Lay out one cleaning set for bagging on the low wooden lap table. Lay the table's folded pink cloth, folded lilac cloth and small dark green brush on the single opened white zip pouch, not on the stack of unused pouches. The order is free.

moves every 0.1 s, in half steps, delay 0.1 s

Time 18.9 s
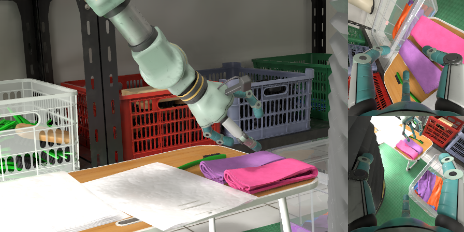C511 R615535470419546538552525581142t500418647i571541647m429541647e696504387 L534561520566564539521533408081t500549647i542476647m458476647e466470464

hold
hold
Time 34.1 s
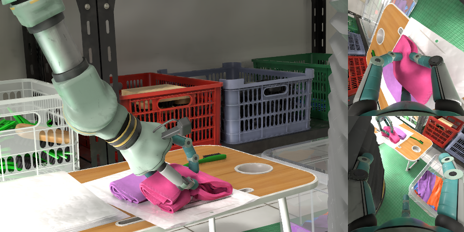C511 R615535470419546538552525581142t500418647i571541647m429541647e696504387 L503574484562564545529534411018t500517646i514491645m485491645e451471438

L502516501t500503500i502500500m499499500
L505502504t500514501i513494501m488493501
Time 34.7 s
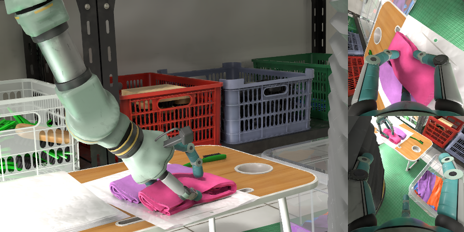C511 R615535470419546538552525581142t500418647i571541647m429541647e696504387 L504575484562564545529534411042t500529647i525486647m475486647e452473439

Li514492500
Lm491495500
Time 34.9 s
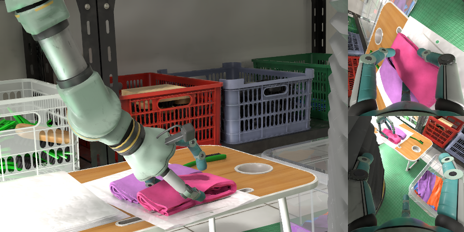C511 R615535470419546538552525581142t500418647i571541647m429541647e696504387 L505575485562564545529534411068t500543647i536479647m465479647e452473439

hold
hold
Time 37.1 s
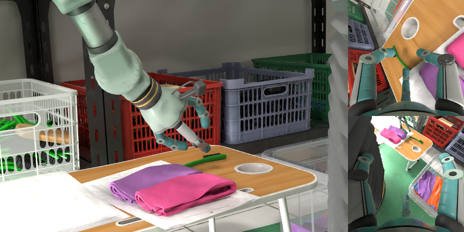C511 R615535470419546538552525581142t500418647i571541647m429541647e696504387 L510564526557566549538532413053t500534646i530483646m470483646e463470462

L514516584499494502500t500496500
L507506551499496502500t500496501i497502501m503502501
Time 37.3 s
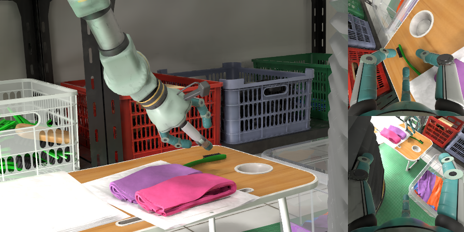C511 R615535470419546538552525581142t500418647i571541647m429541647e696504387 L512566536556566550540531414045t500530646i527485646m473485646e469471467

L503504523t500496500i496502500m503502500
Lt500499500i499501500m501501500
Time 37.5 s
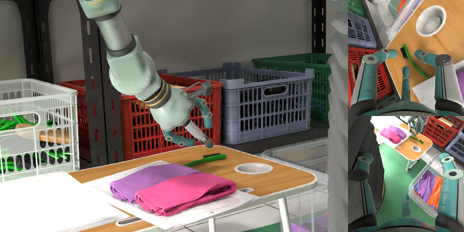C511 R615535470419546538552525581142t500418647i571541647m429541647e696504387 L512566540555567550541531414043t500529647i525485647m474485647e471472469

Lt500494498i492505497m508505497
L500502500t500499500i499501500m502501500
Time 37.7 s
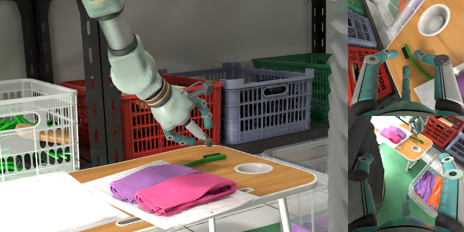C511 R615535470419546538552525581142t500418647i571541647m429541647e696504387 L512566540555567550541531414039t500527646i524486646m476486646e472472469

Lt500495499i494503498m506503498
Lt500491497i490506496m510506496
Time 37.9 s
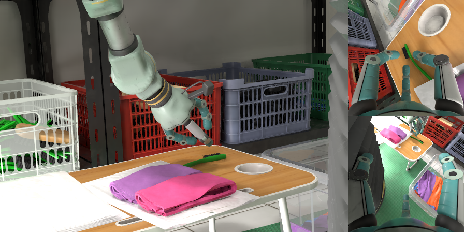C511 R615535470419546538552525581142t500418647i571541647m429541647e696504387 L512566540554567550541531414032t500525646i521488645m479488645e472472469

Lt500501501i502499501m498499501
L500498500
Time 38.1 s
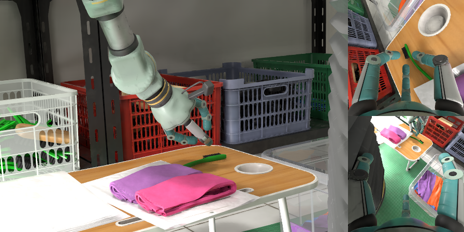C511 R615535470419546538552525581142t500418647i571541647m429541647e696504387 L512566540554567551541531414027t500522645i518490645m482489644e472472469

Lm493496503
L498498499
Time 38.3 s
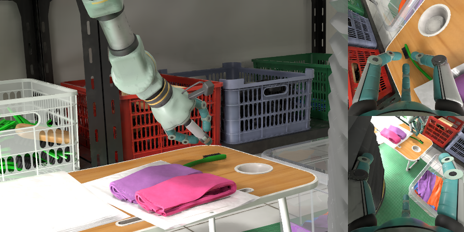C511 R615535470419546538552525581142t500418647i571541647m429541647e696504387 L513566540554567551541531414032t500524646i521488646m479488646e471472469

hold
hold
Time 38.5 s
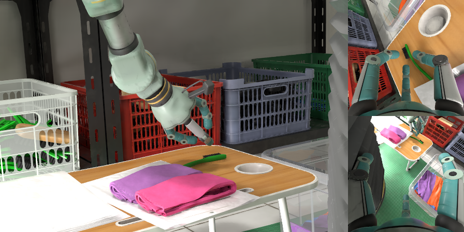C511 R615535470419546538552525581142t500418647i571541647m429541647e696504387 L512566540554567551541531414035t500525647i522487646m478487646e471471469

hold
L498520514
L496540529
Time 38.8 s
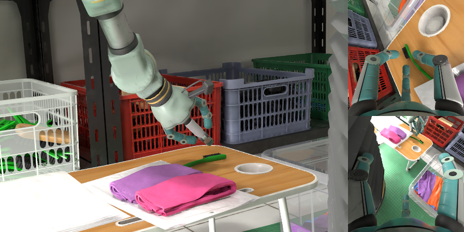C511 R615535470419546538552525581142t500418647i571541647m429541647e696504387 L512566541554567551541532414035t500526647i522487646m478487646e472472470

L497554533
L495556526
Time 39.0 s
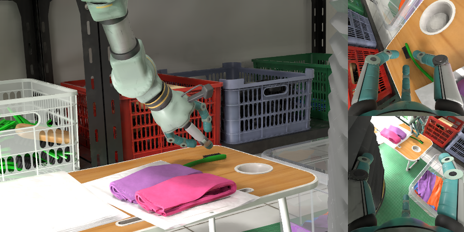C511 R615535470419546538552525581142t500418647i571541647m429541647e696504387 L512571544555567550541531414035t500526647i522487646m478487646e478476472

L497550516
L499546508t500496500i497502500m503502500
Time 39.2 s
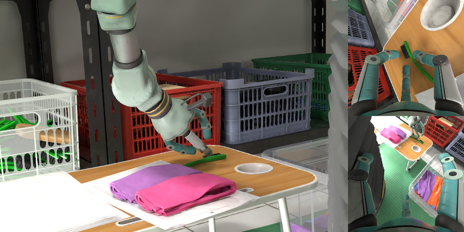C511 R615535470419546538552525581142t500418647i571541647m429541647e696504387 L512575546555567550541531414035t500526647i522487646m478487646e483481473

L499536502t500496499i496502499m503502499
L498526499t500496500i497501500m502501500
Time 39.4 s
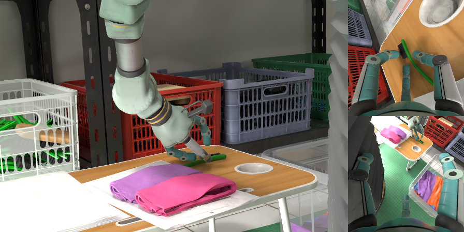C511 R615535470419546538552525581142t500418647i571541647m429541647e696504387 L512578546555567550541531414031t500523647i521488646m480488646e487485473

L496516498t500495500i496502500m503502501
L497516497
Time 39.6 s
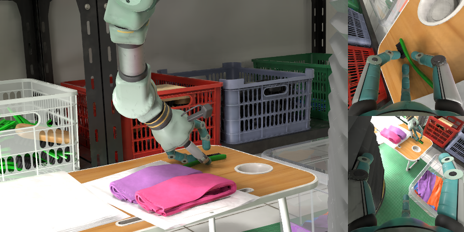C511 R615535470419546538552525581142t500418647i571541647m429541647e696504387 L512579546555567551541531414027t500521646i519489646m483488645e488486473

Li496502500m501502501
Lt500498499i496502498m501503499
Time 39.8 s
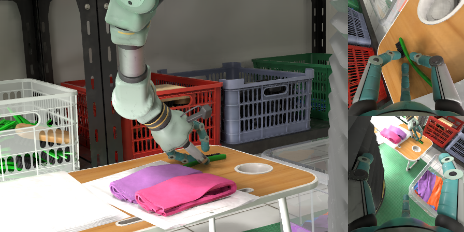C511 R615535470419546538552525581142t500418647i571541647m429541647e696504387 L511579546555567551541531414021t500517646i518490646m485489646e489487472

Lt500494498i491505496m505507497
Lt500491496i487508493m510509494
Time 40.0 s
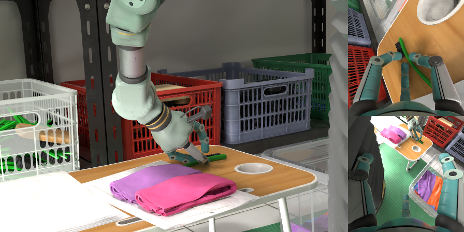C511 R615535470419546538552525581142t500418647i571541647m429541647e696504387 L512580546555567551541531414018t500516645i515491646m487489645e489488472

Lt500492497
hold
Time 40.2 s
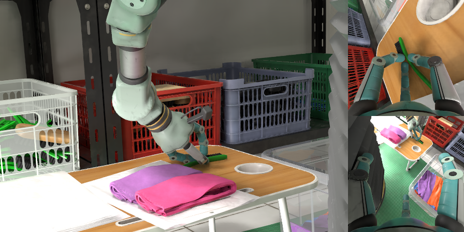C511 R615535470419546538552525581142t500418647i571541647m429541647e696504387 L512580546555567550541531414007t500513644i506497641m489489644e490488472

Li498502499m508509495
Li499501500m508510495
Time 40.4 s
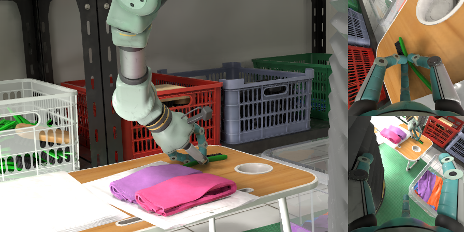C511 R615535470419546538552525581142t500418647i571541647m429541647e696504387 L512580546555567551541531414006t500512644i505497640m489489644e490488472

hold
hold
L509506510502488501500
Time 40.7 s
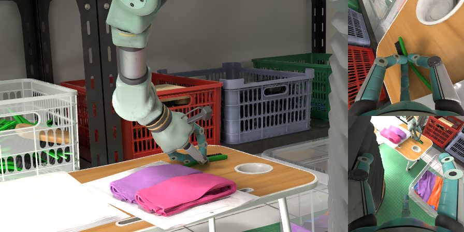C511 R615535470419546538552525581142t500418647i571541647m429541647e696504387 L512580546555567551541531414006t500512644i505498641m489489645e490488472

L522506520502474501500
L536504528500464500500
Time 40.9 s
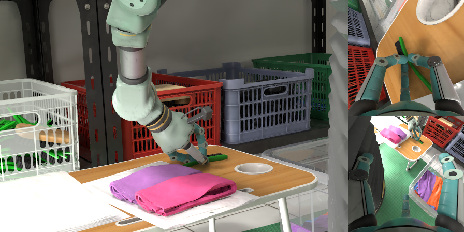C511 R615535470419546538552525581142t500418647i571541647m429541647e696504387 L512580547553566553544532416006t500512644i505498641m489489645e488487472

L541502531500460500500
L539498530499460502500i498500499m507511494
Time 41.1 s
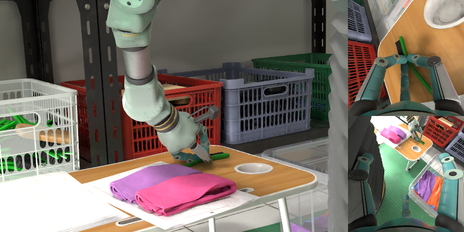C511 R615535470419546538552525581142t500418647i571541647m429541647e696504387 L515580549547566558553532421006t500512644i505497641m489489645e487487471

L533490525499464502500
L522470516498474499500
